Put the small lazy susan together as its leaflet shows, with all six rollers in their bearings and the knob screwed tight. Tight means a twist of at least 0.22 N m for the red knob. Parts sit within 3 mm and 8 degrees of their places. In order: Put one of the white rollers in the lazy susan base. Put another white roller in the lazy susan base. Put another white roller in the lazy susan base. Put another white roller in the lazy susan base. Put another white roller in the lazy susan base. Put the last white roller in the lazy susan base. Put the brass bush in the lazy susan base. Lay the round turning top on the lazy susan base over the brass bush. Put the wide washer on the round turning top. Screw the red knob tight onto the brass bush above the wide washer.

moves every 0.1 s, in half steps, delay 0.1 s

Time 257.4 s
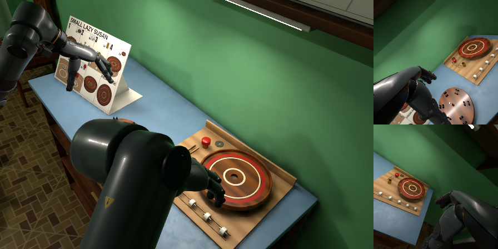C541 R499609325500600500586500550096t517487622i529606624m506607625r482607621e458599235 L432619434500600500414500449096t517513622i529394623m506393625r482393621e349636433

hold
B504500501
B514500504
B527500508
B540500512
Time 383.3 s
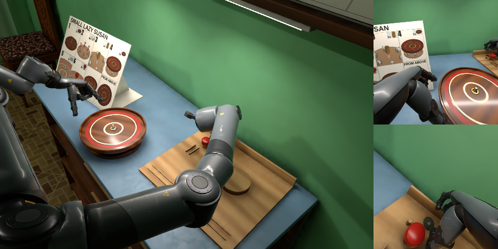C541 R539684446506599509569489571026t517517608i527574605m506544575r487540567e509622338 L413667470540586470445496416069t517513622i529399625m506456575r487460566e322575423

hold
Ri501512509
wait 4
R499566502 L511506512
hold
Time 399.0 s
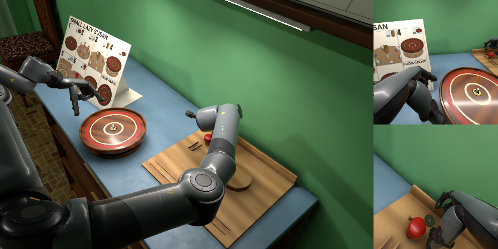C541 R539684447506599511569488572030t517516608i527581611m506544575r487540567e509622338 L414668471540586470446496416069t517513622i529399625m506456575r487460566e322575423

Ri500498500
Ri500498499
Ri500498499
Ri500498499 L502500501
hold
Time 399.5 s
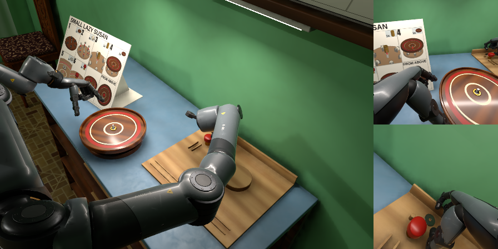C541 R540685447506599510569488572028t517516608i527578609m506544575r487540567e509622338 L414668471540586469446496416069t517513622i529399625m506456575r487460566e322575423

R501512498i500499500
hold
Ri500499501
hold
R501510498
R500510500 L500502500
Ri500499500
hold
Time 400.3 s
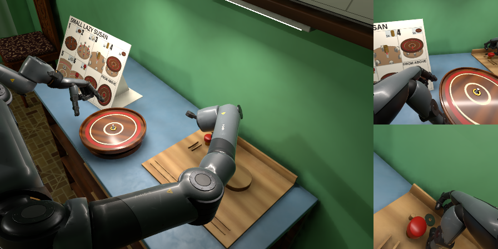C541 R540685447506599510569489572027t517516608i527576609m506544575r487540567e509622338 L414668471540586469446496416069t517513622i529399625m506456575r487460566e322575423

hold
hold
hold
hold
hold
Ri500500501
hold
hold
Ri500501501
hold
hold
Ri500501500
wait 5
R501510498i500501501 L503500502
hold
hold
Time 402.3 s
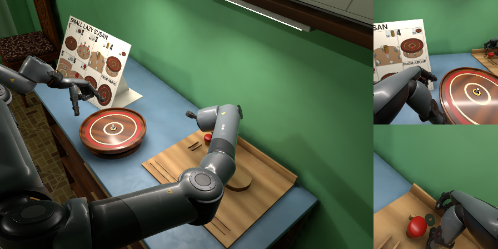C541 R540685447506599510569489572027t517516608i527576609m506544575r487540567e509622338 L414668471540586470445496416069t517513622i529399625m506456575r487460566e322575423

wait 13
Ri500500502
hold
hold
hold
Ri500501500
R500512500 L501502503
hold
Ri500501500
hold
hold
hold
hold
hold
hold
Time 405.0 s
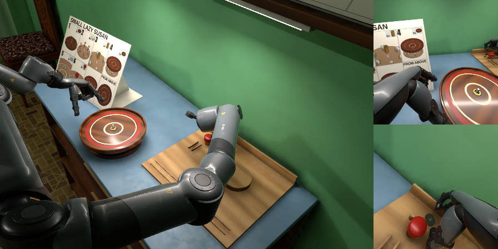C541 R540685447506599510569489572027t517516608i527576609m506544575r487540567e509622338 L414668471540586470446496416069t517513622i529399625m506456575r487460566e322575423

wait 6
R501498498
R501488498
R503478499 L503500499
R501476498
R499484497i500499500
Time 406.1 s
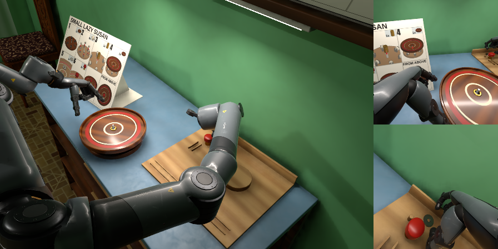C541 R540683447505599509569490572027t517516608i527577609m506544575r487540567e509620338 L414669471540586469446495416069t517513622i529399625m506456575r487460566e322575423

hold
hold
hold
hold
